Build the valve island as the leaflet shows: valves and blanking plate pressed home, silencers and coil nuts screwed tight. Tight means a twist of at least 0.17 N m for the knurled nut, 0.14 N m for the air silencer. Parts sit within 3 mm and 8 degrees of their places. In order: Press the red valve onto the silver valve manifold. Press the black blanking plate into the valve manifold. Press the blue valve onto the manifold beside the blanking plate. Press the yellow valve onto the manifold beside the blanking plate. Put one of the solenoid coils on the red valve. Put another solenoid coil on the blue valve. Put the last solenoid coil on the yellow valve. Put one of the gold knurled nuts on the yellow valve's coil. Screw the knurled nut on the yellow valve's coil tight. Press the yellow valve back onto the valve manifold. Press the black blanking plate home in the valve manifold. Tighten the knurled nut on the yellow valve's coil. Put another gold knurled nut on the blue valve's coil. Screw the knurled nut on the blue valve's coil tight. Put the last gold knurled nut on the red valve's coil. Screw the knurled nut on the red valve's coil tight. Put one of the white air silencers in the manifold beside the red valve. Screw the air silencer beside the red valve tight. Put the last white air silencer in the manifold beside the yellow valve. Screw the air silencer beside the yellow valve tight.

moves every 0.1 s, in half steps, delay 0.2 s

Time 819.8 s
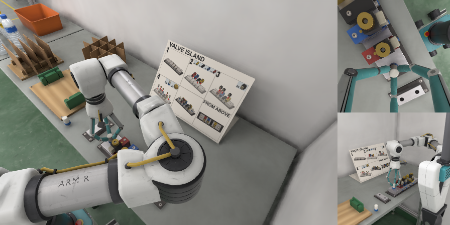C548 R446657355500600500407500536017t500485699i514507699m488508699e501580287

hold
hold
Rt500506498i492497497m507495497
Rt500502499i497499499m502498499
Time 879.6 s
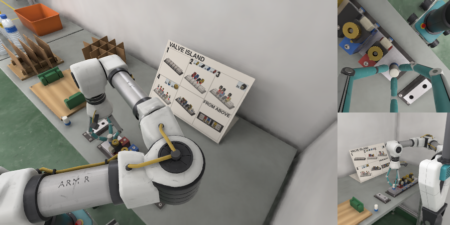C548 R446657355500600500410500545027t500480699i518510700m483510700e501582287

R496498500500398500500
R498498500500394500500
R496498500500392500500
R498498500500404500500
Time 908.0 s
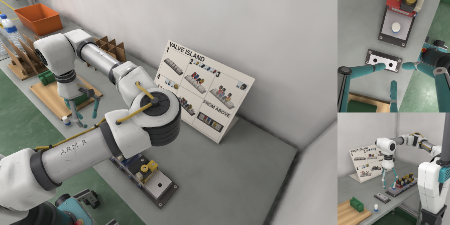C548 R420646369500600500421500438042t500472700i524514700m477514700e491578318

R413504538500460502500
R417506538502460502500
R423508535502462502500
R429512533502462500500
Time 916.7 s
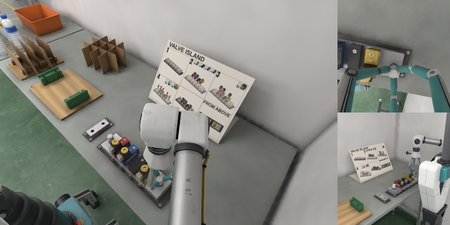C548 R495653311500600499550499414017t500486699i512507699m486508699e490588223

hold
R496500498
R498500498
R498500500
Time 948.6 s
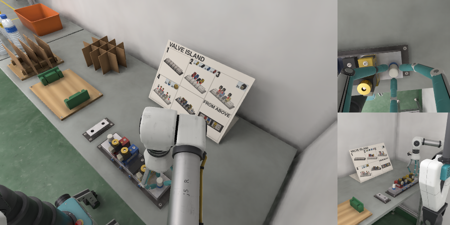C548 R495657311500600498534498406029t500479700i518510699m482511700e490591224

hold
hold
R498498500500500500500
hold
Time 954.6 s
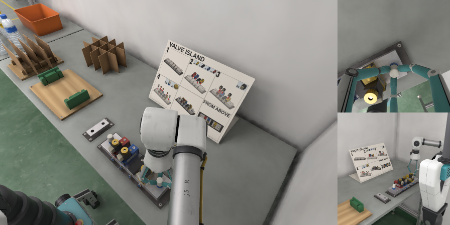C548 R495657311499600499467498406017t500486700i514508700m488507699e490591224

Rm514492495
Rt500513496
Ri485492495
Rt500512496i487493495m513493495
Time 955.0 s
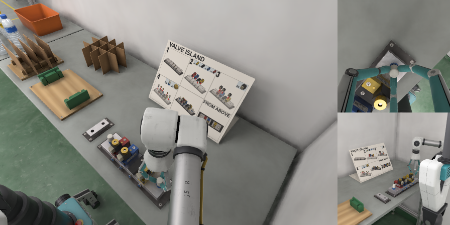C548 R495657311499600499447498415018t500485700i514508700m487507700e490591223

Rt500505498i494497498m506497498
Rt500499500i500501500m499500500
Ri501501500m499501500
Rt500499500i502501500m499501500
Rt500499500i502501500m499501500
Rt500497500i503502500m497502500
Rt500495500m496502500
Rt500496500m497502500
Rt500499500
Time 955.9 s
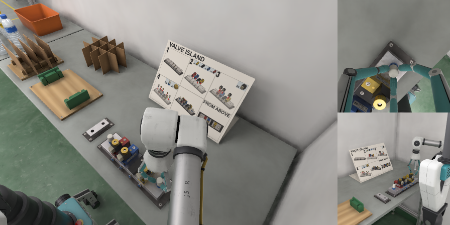C548 R495657311499600499447498415025t500481700i517510700m484509700e490591223

hold
R496498500500474500500
R496496500500440500500
R496496500500412500500
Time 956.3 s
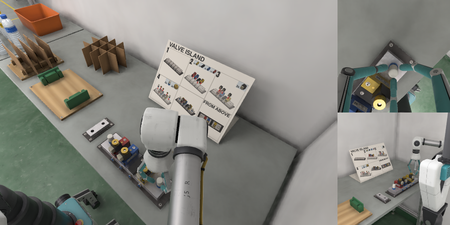C548 R495657311499600499450498413029t500479700i518511700m482510700e490591223

R496496500500400500500e498492496
R496498500500396500500
R496498500500396500500
R496498500500412500500
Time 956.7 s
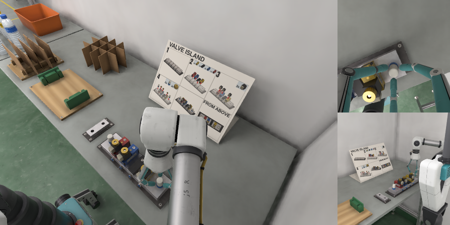C548 R495657311500600498505498400029t500479700i518511700m482510700e490590224

R498498500500434500500
R498498500500462500500
R498498500500482498500
hold
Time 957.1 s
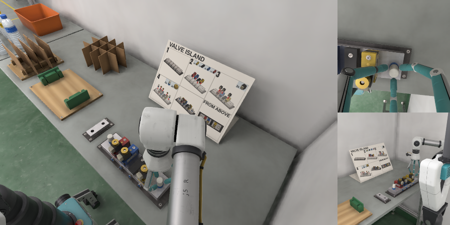C548 R495657311500600498548498412029t500479700i518511700m482510700e490590224

hold
Rt500502500i498499500m502499500
Rt500506500i495497500m505497500
Rt500506500
Rt500506500i495497500m505497500
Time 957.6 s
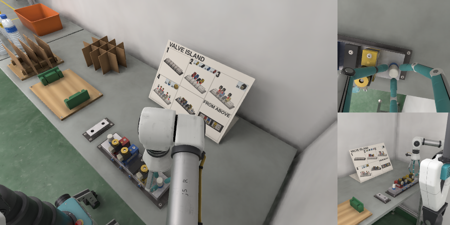C548 R495657311501600498550498413027t500480700i517510700m483510700e490590224

Rt500501500i499499500m505497500
R496496498500528500500t500504498i495497498m504498498
R496498498500568500500t500509497i490494496m509495496
R496498500500600500500t500512496i486492495m512493495
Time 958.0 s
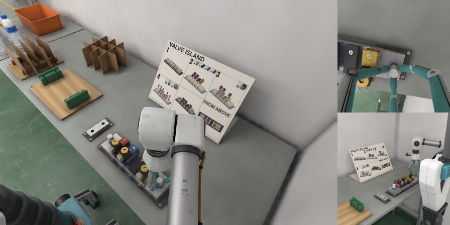C548 R495657311501600498549498413019t500484700i514508700m487507700e490590224

R498496500500614500500
R498496500500616500500i485494494
R498496498500616500500m510492495
R498496498500588500500m511492495
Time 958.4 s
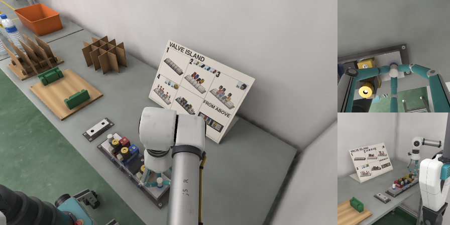C548 R495657311500600498493498400017t500485700i514507700m488507699e490591224

R498496498500550500500t500512496i485493494m512492495
Rm513492495
hold
hold
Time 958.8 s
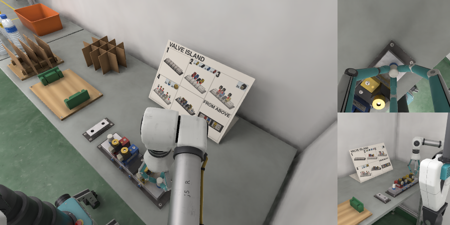C548 R495657311499600499448498415017t500485700i513507699m488507699e490591223

Rt500508498i490495497m508495497
Rt500502499i498499499m502499499
Rt500499500i501500500m499500500
Rt500499500i501501500m499501500
Rt500499500i502501500m499501500
Rt500498500i502502500m498501500
Rt500496500i503502500m496502500
Rm497502500
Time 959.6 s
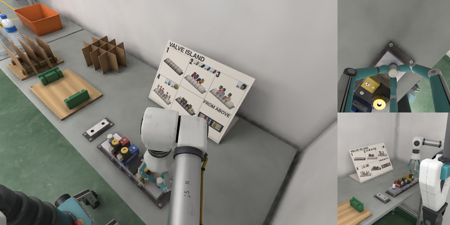C548 R495657311499600498447498415023t500482700i516509700m485508700e490591223

Rm498502500
hold
R496498500500490500500
R496498500500458500500
R496498500500426500500t500501500
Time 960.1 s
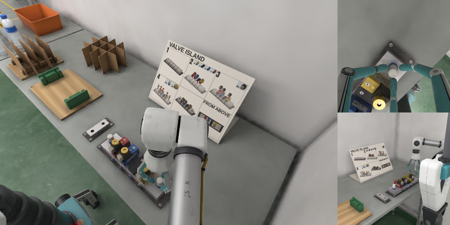C548 R495657311499600498447498415029t500478700i518510700m482510700e490591223

R496498500500404500500
R496498500500398500500
R496498500500396500500
R496498500502402500500
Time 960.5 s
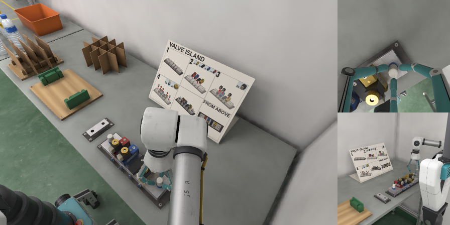C548 R495657311499600498489498401029t500479700i518510700m482510700e490591224

R496496500502422500500e497490492
R496496500500446498500
R498496502500472498500
hold
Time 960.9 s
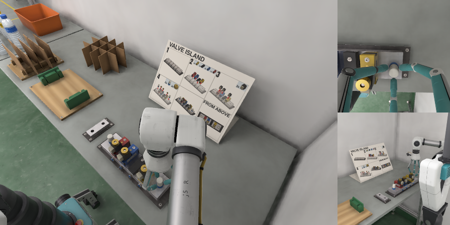C548 R495657311500600498543498410029t500479700i518510700m482510700e490590224

hold
hold
Rt500505500i496498500m504498500
Rt500506500i495497500m505497500
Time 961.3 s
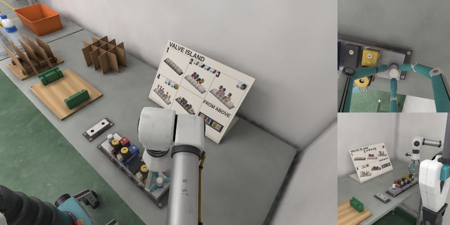C548 R495657311501600498550498414029t500479700i518510700m482510700e490590224

Rt500507500i495497500
Rt500507500i499500500m505497500
R496496498500512500500t500501499m501500500
R496498498500548500500t500506497i493496497m506497497
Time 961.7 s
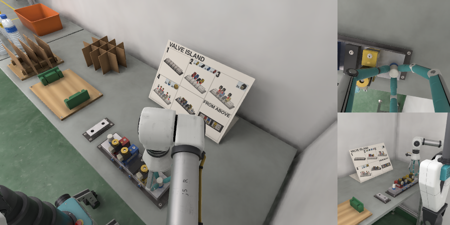C548 R495657311501600498550498413019t500485701i515508700m486508700e490590224

R498498498500586500500t500510496i487492495m510493495
R498498500500608500500
R498496500500616500500i487495496m507494497
R498496500500616500500
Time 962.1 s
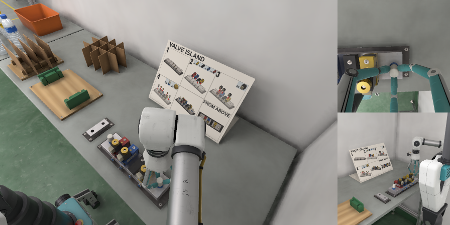C548 R495657311500600498511498401017t500485700i515507700m488507699e490590224

R498498498500606500500
R496498498500570500500
R496496498
Rt500512496i487493495m510494496
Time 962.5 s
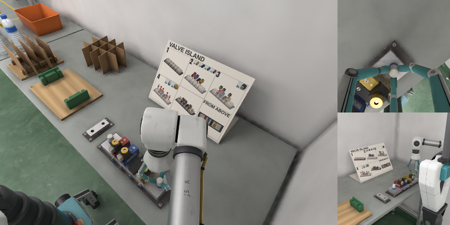C548 R495657311499600499450498413017t500485700i514507700m488507699e490591223

Rt500513496i485493495m512493496
Ri484492494
Rt500509497i490495496m508495497
Rt500502499i498499499m502499499
Rt500499500i501500500m499500500
Rt500499500i501501500m499501500
Rt500499500i501501500m498501500
Rt500498500i502502500m498502500
Rt500496500i503502500m497502500
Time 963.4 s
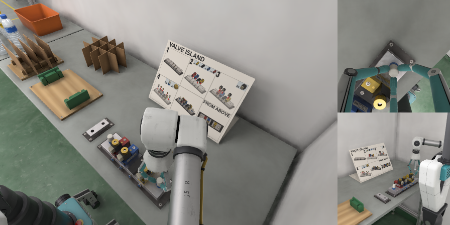C548 R495657311499600499447498415021t500483700i516508700m486508699e490591223

R498498500m497502500
Ri501501500
hold
R496498500500490500500
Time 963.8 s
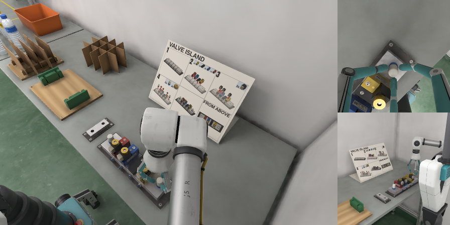C548 R495657311499600499447498415029t500479700i518510700m483510699e490591223

R496496500500458500500
R496496500500424500500
R496496500500404500500
R496498500500398500500
R496498500500396500500
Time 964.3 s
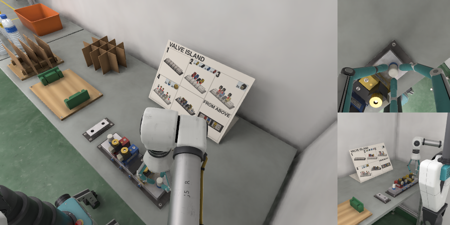C548 R495657311499600498474498404029t500479700i518510700m482510699e490591224

R496498500500402500500e497490494
R496498500500422500500
R498496500500448498500
R498496500500472500500
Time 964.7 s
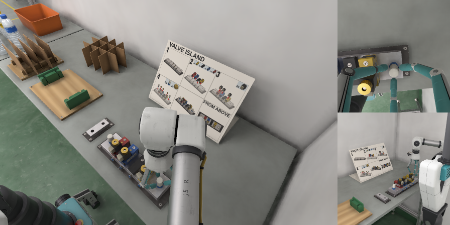C548 R495657311500600498534498406029t500479700i518510700m482510699e490590224

R498496500
hold
hold
Rt500503499i498500500
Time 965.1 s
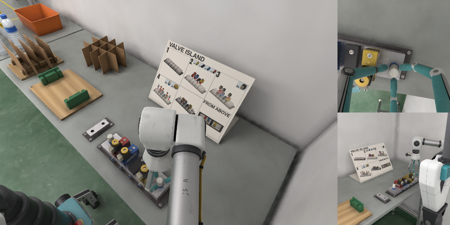C548 R495657311500600498550498414029t500479700i518510700m482510699e490590224

Rt500507499i495498500m504498500
Rt500506500
Rt500504500i495497500m504498500
R496498500500502498500t500499500i500499499m504498500
R496498500500530498500m504498500
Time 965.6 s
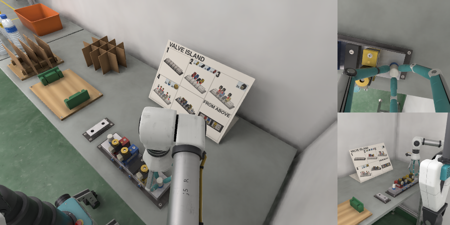C548 R495657311500600498550498413021t500484700i515509700m486508699e490590224

R496498500500568500500t500502500i497498499m500499500
R496498500500600500500t500507499i491495498m505496498
R498498500500612500500t500508498i489494497m507495497
R498498500500616500500t500508497i488495496m509495496
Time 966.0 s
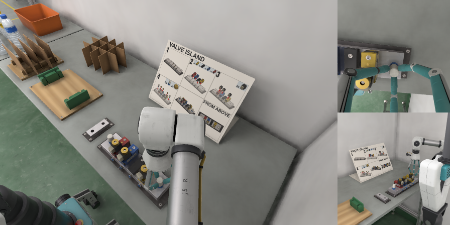C548 R495657311500600498528498404019t500484700i515508700m487508700e490590224

R496498500500616500500i488495496
R496496498500590500500
R496496498
Rt500509497i486495496m509495497
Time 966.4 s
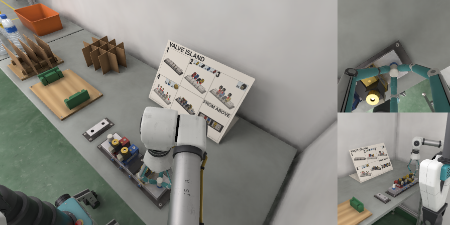C548 R495657311499600498459498409017t500485699i515507700m488507699e490590224

R496496498500504498500t500510497i485494495m511495496
Rt500511496i484494494m512494495
Ri484494494
Rt500510497i485494495m511494496
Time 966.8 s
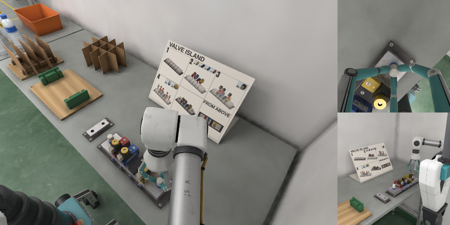C548 R495657311499600499447498415017t500485699i514507699m488507699e490590224

Rt500505499i493497498m505497498
Rt500499500i501500500m500501500
Rt500499500m499501500
Rt500499500i501501500m499501500
Rt500499500i502502500m498501500
Rt500497500i503502500m497502500
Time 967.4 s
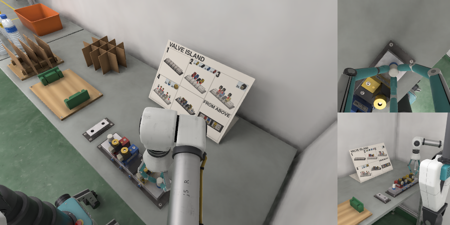C548 R495657311499600499447498415021t500482700i516507700m487508699e490590223

hold
Ri501501500m498501500
Rm498501500
R498498502500498500500
R498498500500474500500i500501500
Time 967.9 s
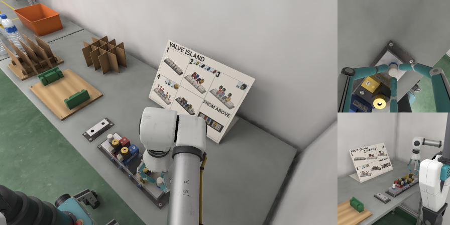C548 R495657311499600499447498415028t500480700i519509700m484510699e490590223

R498498500500440500500
R496498500500412500500
R496498500500400500500
R496498500500396500500
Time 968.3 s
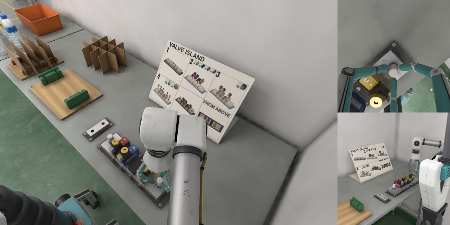C548 R495657311499600498473498404028t500480700i519510700m483510699e490590224

R496498500500396500500
R496498500500412500500
R496498500500434500500
R498498500500460500500
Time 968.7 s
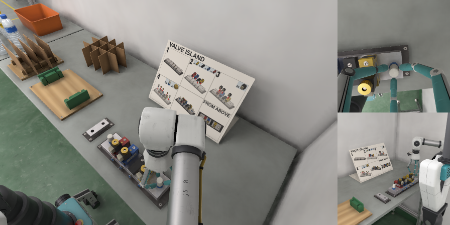C548 R495657311500600498534498406028t500480700i519510700m483510699e490591224

hold
hold
hold
Rt500502500i498500500
